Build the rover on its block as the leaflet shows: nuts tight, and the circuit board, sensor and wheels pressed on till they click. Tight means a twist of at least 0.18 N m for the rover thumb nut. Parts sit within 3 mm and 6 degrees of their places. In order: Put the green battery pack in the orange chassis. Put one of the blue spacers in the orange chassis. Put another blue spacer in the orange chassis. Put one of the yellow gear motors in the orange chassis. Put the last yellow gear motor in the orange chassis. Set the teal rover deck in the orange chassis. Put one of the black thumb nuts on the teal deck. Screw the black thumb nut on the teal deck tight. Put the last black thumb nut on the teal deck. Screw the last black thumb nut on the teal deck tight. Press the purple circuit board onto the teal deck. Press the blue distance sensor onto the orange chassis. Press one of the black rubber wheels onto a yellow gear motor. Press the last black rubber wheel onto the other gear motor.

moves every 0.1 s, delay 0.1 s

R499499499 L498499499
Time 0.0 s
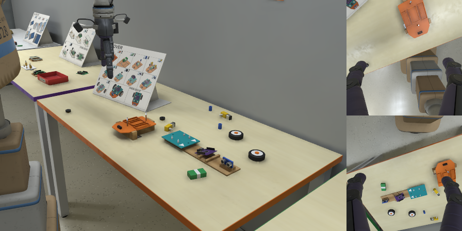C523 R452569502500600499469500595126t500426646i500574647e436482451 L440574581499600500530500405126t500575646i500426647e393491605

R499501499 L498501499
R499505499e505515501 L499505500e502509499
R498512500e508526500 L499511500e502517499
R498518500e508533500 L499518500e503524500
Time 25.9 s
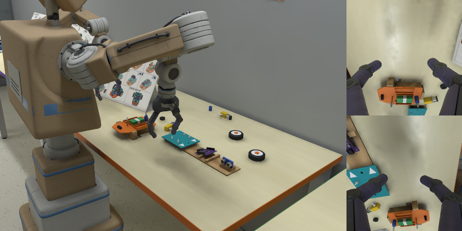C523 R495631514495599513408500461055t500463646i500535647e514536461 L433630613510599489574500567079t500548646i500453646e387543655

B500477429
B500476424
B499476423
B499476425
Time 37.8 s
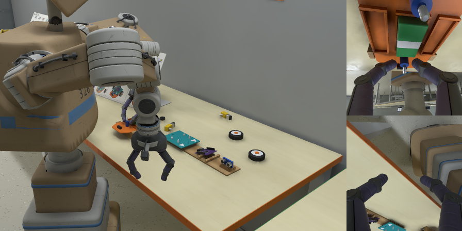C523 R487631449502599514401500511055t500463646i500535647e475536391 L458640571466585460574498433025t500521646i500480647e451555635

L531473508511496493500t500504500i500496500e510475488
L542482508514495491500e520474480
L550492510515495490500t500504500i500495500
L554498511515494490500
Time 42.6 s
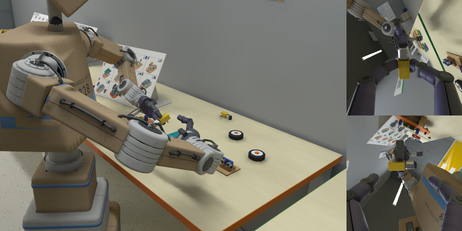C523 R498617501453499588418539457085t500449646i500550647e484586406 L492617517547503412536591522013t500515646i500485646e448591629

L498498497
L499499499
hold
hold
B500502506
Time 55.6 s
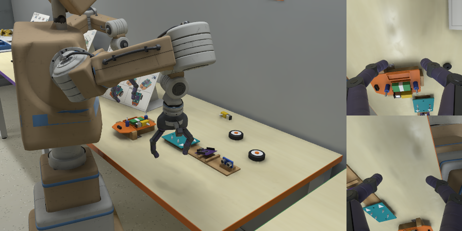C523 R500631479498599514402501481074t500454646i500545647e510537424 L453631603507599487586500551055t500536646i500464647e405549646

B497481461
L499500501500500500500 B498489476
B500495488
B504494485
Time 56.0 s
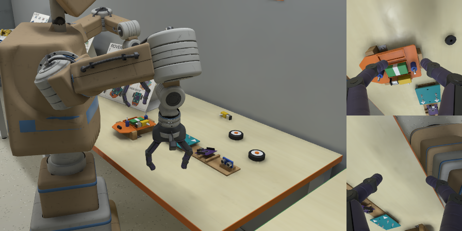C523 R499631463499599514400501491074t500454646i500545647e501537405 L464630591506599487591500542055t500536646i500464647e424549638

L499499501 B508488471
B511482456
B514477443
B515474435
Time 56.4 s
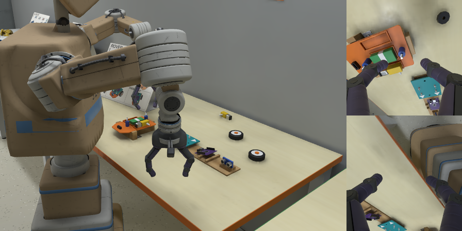C523 R500631450501599514400501501074t500454646i500545647e496538394 L478631581505599486595500533055t500536646i500464647e440549632

B516472431
B516472430
L499498499 B515475437
B513478446
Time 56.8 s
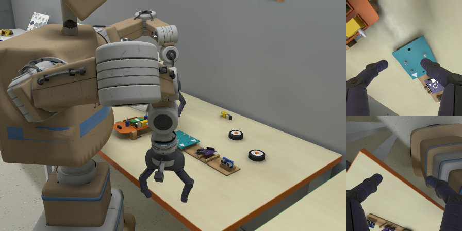C523 R497631424503599513402501521074t500454646i500545647e483537370 L502631557502599486599500513055t500536646i500464647e474549615

B509484461
B506491477
hold
hold
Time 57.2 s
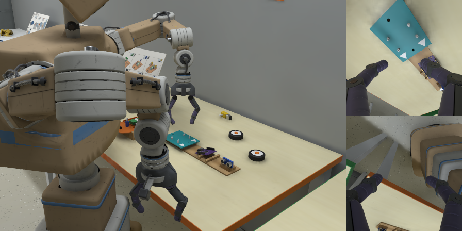C523 R494632411505599513405501531074t500454646i500545647e473537356 L512630542500599486600500503055t500536646i500464647e493549601

hold
hold
hold
L508500511501490500500t500502500i500498500e496497503
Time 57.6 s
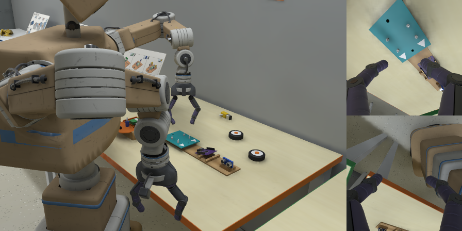C523 R494631411505599513405501531074t500454646i500545647e473537356 L512631543500599485600500503055t500536646i500464647e494549600

L517502525502478500500t500505500i500495500e491497507
L527504537503468500500
L532506544504462499500t500505500i500495500
L534507548504459498500t500504500i500496500
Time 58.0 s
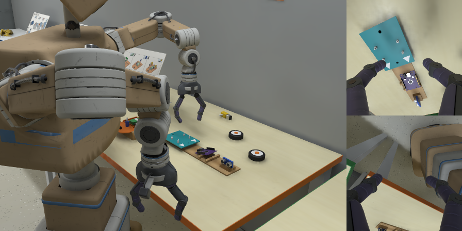C523 R494631411505599513405501530074t500454646i500545647e473537356 L521632554504599489593500537064t500541646i500460647e490549603

L536506549503457498500t500505500i500494500
L536506549502457497500t500504500
L537506550501456495500t500504500i500495500
L536506550501457494500t500503500i500497500e502502499
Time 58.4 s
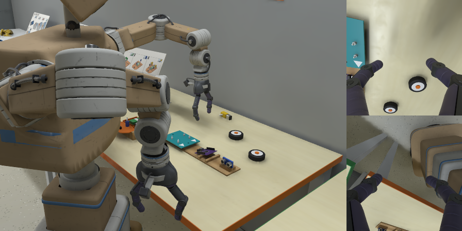C523 R494631411505599513405501530074t500454646i500545647e473537356 L537636575511599497553497585075t500546646i500454647e488552606

L535506549500457493500t500503500i500497500
L535505548499458492500
L535504547499459492500t500503500i500497500
L532504542500462493500t500502500
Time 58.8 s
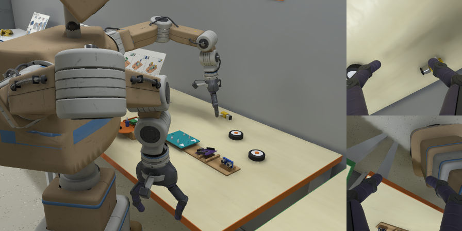C523 R494631411505599513405501530074t500454646i500545647e473538356 L553639596519598504493497600081t500549646i500451647e489554605

L527504535500468494500t500502500
L520502525500477495500
L512500515500485496500
L506499507501492497500
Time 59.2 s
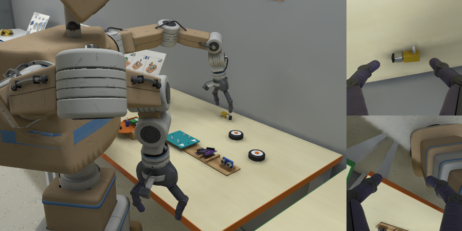C523 R494631411505599513405501530074t500454646i500545647e473538356 L564641610522597511454500589085t500552646i500450647e496557599

hold
L500498499
hold
L499498499500500500500
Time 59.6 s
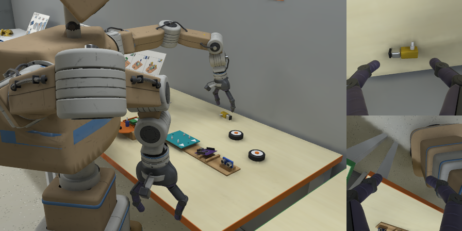C523 R494631411505599513405501530074t500454646i500545647e473538356 L566641611523596513450500586085t500552646i500450647e498558598

hold
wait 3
L499498498
L500498497
hold
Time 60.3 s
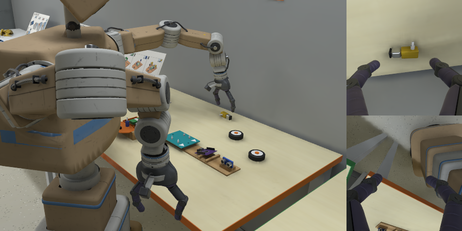C523 R494631411505599513405501530074t500454646i500545647e473538356 L566641611523597513450500586085t500552646i500450647e498558598

hold
hold
L499506501
L500515501
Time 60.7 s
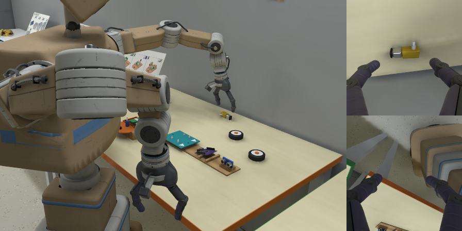C523 R494631411505599513405501530074t500454646i500545647e473538356 L566642611523597513450500586085t500552646i500450647e498558598

L502517501
L502515501
L502513501
L501510501t500493500i500506500
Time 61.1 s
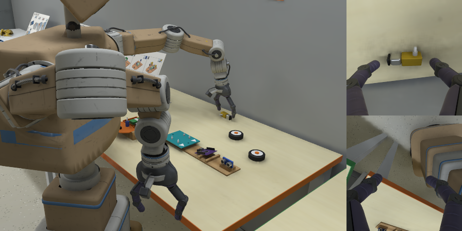C523 R494631411505599513405501530074t500454646i500545647e473538356 L567649612522597513450500586085t500552646i500450647e500562595

L500505500t500487500i500512500
Li500512500
Lt500493500i500512500
Lt500497500i500505500
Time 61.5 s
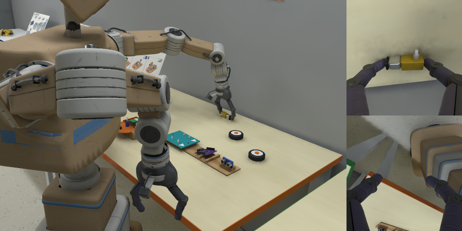C523 R494631411505599513405501530074t500454646i500545647e473538356 L568652612523597513450500586063t500540646i500460647e501564594

hold
Lt500491499i500512498
Lt500484497i500522495
L498496498t500483497i500525494
L497486496500502500500t500481496i500527493
L495476490500505501500
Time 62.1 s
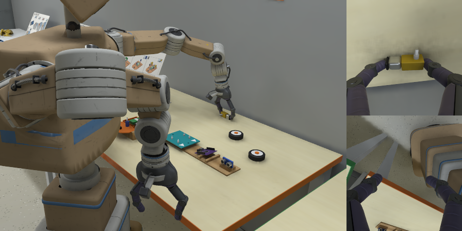C523 R494631411505599513405501530074t500454646i500545647e473538356 L568652612523597513450500586058t500538646i500463646e501564594

L487478475500513502500
L479485461501521504500e488484512
L474489452501527506500
L472490446500530506500
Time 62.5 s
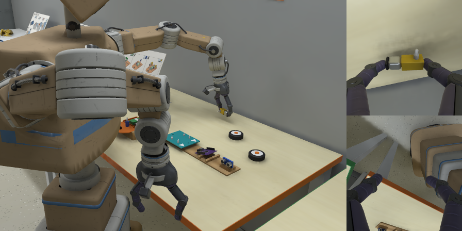C523 R494631411505599513405501530074t500454646i500545647e473537356 L563644603522597510466498594058t500538646i500463646e496558599

L473490446500530506500
L473490446499530506500
L473489445499531505500
L473489445499531504500e507491492
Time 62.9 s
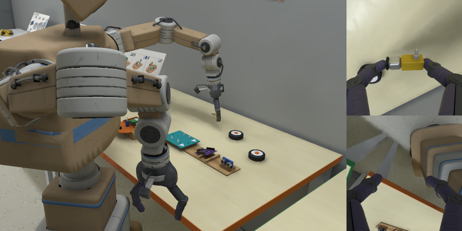C523 R494631411505599513405501530074t500454646i500545647e473537356 L553641583518598504503496600058t500538646i500463646e494554601

L473489446498531504500e509490490
L473490446497530504500
L472490445497531503500
L471490445497531502500
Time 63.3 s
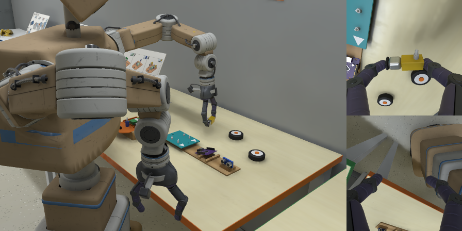C523 R494631411505599513405501530074t500454646i500545647e473537356 L540637558512599494551499586058t500538646i500463646e496551598

L471490445496531501500
L471490445496531501500e516490479
L472490446496531500500
L473490448496530499500
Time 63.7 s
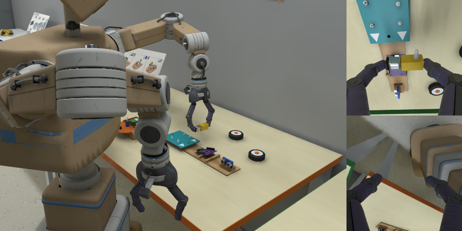C523 R494631411505599513405501530074t500454646i500545647e473537356 L527633535506599486584502555058t500538646i500463646e502548591

L472490447495531499500
L473491449494529499500
L476492453495526499500
L479492459495523498500
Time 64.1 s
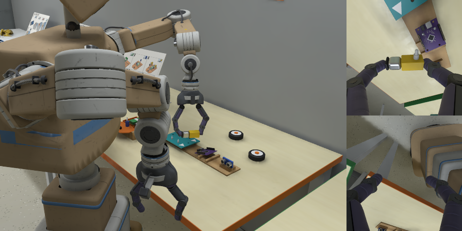C523 R494631411505599513405501530074t500454646i500545647e473538356 L516629514501598479599502514058t500538646i500463646e509545579

L485493471496517498500
L490495481497511499500
L494497491e502498493
Le500497497
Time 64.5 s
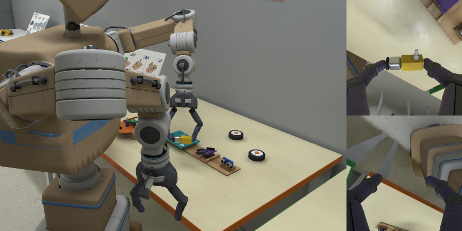C523 R494631411505599513405501530074t500454646i500545647e473538356 L509627500497597474599500487058t500538646i500463646e513544569

hold
hold
L499499500
hold
L499499501
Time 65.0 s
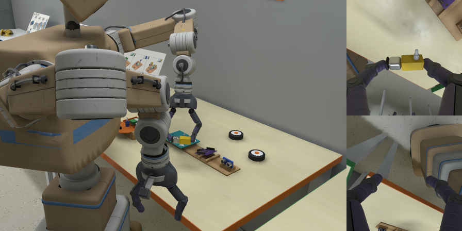C523 R494631411505599513405501530074t500454646i500545647e473537356 L509627499496596474599500486058t500538646i500463646e513543569

hold
hold
L499499501
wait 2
B499501503
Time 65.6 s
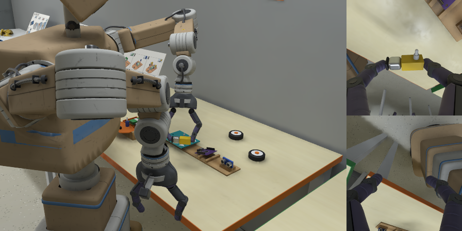C523 R494631411505599513405501530074t500454646i500545647e473537356 L509627500496596474599500486058t500538646i500463646e513544569

B497504515
B494509531
B490514546
B487517558
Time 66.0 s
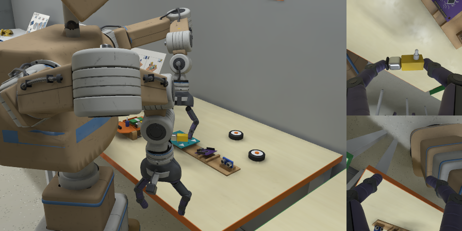C523 R497632418504599514403500524074t500454646i500545647e477537360 L506627507498597474600500493058t500538646i500463646e508544575

B485519565
B484520570
B485519568
B486518562
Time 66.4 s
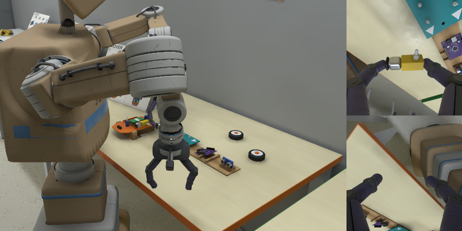C523 R501631441501599514400501505074t500454646i500545647e493537380 L493627531503596474599500512058t500538646i500463646e483543596

B488516553
B492511538
B495507524
L500499498 B498504512
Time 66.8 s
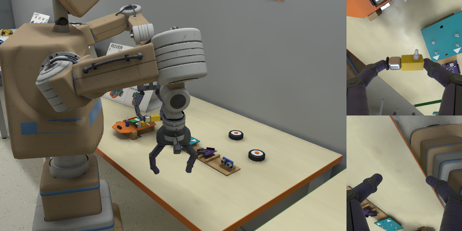C523 R502631458499599513400501491074t500454646i500545647e503537398 L481627546507596474597500526058t500538646i500463646e460544610

B500506515
B502511529
L498499502500501500500 B502517544
B502522557
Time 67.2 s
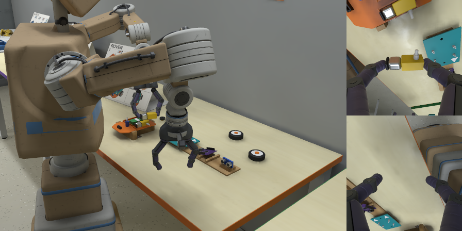C523 R503632464499599514401501486074t500454646i500545647e508537406 L479627550508597475595500531058t500538646i500463646e452544615

B503525565
B503526569
B502526568
B502524563
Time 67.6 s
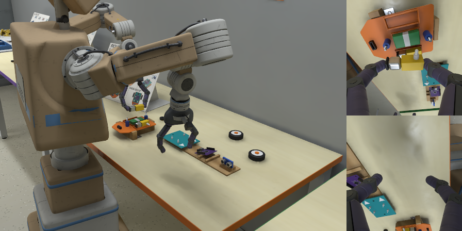C523 R505632495496599513406500466074t500454646i500545647e520537435 L463627574513596477587500549058t500538646i500463646e428544630

B502520552
B502516541
B501509523
hold
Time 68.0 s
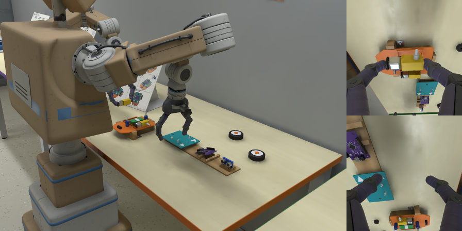C523 R502631516494599512412501453074t500454646i500545647e527537461 L449627588516596479579500561058t500538646i500463646e404544639

hold
hold
hold
hold
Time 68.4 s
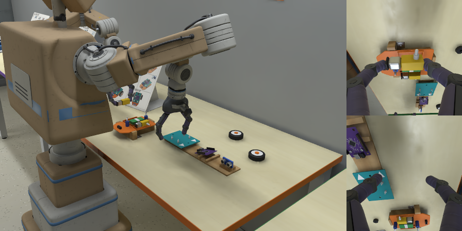C523 R502631516494599512412501452074t500454646i500545647e527537463 L449627588516596479579500561058t500538646i500463646e402544639

L506506495
L515514490
L520519487
L520521488
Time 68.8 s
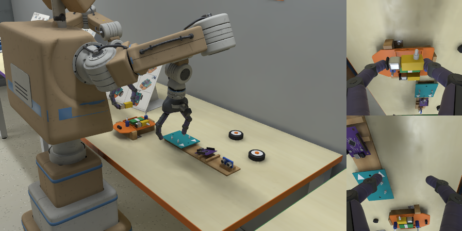C523 R502631516494599512412501452074t500454646i500545647e527537463 L453631586516597479579500561058t500538646i500463646e406546638

L514519491
L506515496
L501509498
hold
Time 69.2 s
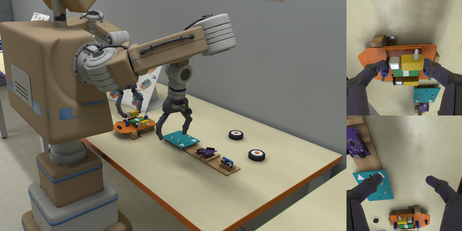C523 R503631516494599512412501452074t500454646i500545647e527537463 L459639583515597479579501561058t500538646i500463646e414552634

hold
hold
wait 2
L497498501
L497498502
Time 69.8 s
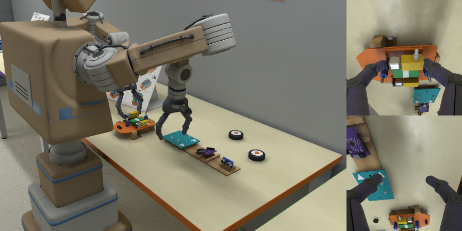C523 R502631516494599512412501452074t500454646i500545647e527537463 L459640583516596479579500561058t500538646i500463646e414553634

hold
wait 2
L499500499
L499502499
L499503499501499500500
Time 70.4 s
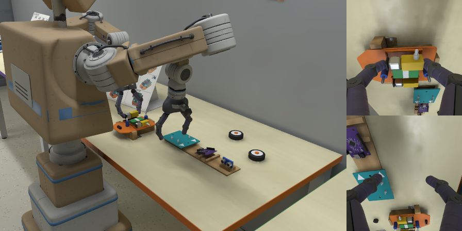C523 R502631516494599512412501452074t500454646i500545647e527537463 L458640583516596479579500561058t500538646i500463646e414553634

L499504498
L499504498
L499505500
L498505500
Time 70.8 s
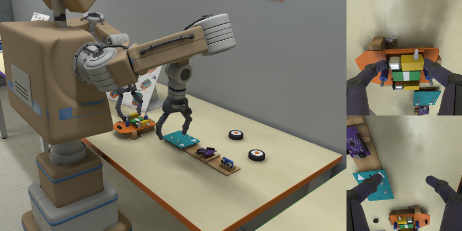C523 R502631516494599512412501452074t500454646i500545647e527537463 L458642582516597480579500562058t500538646i500463646e415554634

L498504500
hold
hold
L499499500
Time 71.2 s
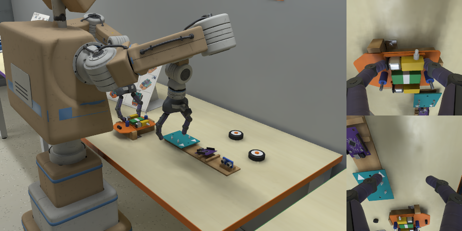C523 R502631516494599512412501452074t500454646i500545647e527537463 L458643583516597480578500562058t500538646i500463646e415555634

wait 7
R501500506500490499500t500497500i500503500 Lt500487498i500519497
R503502514499480499500t500494500i500506500 Lt500496500i500506500
R504504521499470498500t500491500i500509500 L499499500t500501500i500499500
R506505526499462498500t500496500i500505500 Lt500503500i500497500
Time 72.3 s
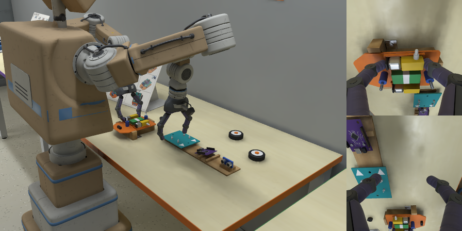C523 R503632519493599511419501441080t500451646i500548647e527538466 L458643583516597480578500562059t500538646i500463647e415555634

R507505527499459497500t500489500i500511500e495499536 Lt500505500i500495500
R507505528499458497500t500496500i500504500e492498539 L498497500t500507500i500493500
R506505528499457498500t500487500i500514500e490499539 L495488503t500505500i500495500
R507506528499457499500t500497500i500503500e489501537 L491479508501499500500t500502500
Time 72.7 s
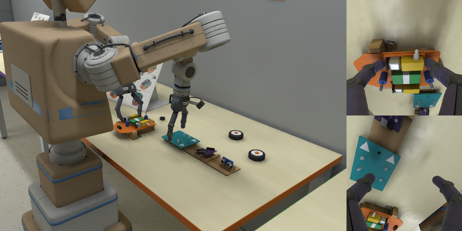C523 R507635529492600504465501406100t500441646i500558647e525538481 L458643583516597480578500562070t500544646i500457647e415555634

R507506527500458500500t500488500i500513500e487502536 L480480516501497502500
R507506527500459501500t500497500i500503500e484501536 L470485525502495503500
R506505525500462501500t500492499i500508499e485506533 L462488532503493504500
R505504521501468501500e488510526 L459490533503493504500
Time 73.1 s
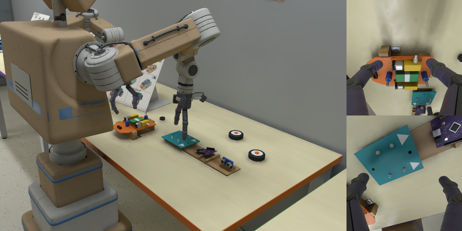C523 R510638541490599497527499404123t500430647i500570647e519538497 L450636590515597483576500565074t500546646i500455647e406549639

R503503515501475501500e490508520 L461490531503493504500
R502502510500482501500t500499500e491505516 L466491527503494504500
R501500504500491500500 L475493520503496503500
L482495513502497502500
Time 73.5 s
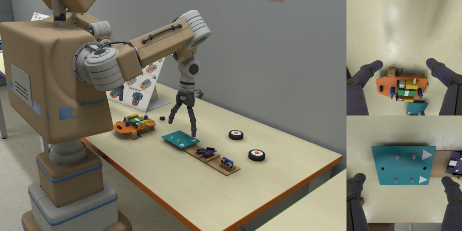C523 R512640547490599493559500419126t500426646i500573646e515540506 L436632602513598487569500572074t500546646i500455647e389546645

L491497506
hold
hold
hold
